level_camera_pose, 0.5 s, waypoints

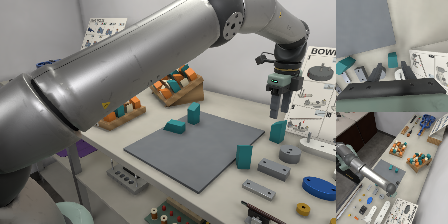R 328 302 651, 0 100 -1, 78 0 62, 54. Base. Camera 406, -2 41 91, 100 4 0
R582576413500600499578500562054 B500500500

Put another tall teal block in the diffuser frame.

R583577412500600500577500563054
